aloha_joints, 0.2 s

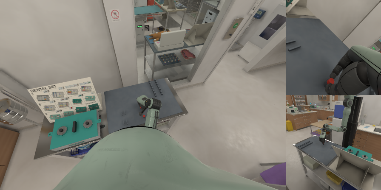R joints 19 -1 113 27 -82 -41, 533 -43 902, 5 2 -100, 90 43 5, 5, tips 19 39 149, 21 74 151, 8 52 89, -13 48 80. Torso joints 730. Base. Camera 102 -8 1699, 57 -6 -82, -11 -99 0
[0.335, -0.024, 1.966, 0.472, -1.423, -0.722, 0.04, 0.019, 0.039, 0.149, 0.021, 0.074, 0.151, 0.008, 0.052, 0.089, -0.013, 0.048, 0.080, 0.730, 0.000, 0.000, 0.000]

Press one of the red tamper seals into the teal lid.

[0.335, -0.024, 1.966, 0.472, -1.423, -0.722, 0.00, 0.019, 0.042, 0.149, 0.021, 0.068, 0.150, 0.008, 0.052, 0.089, -0.013, 0.048, 0.080, 0.730, 0.000, 0.000, 0.000]
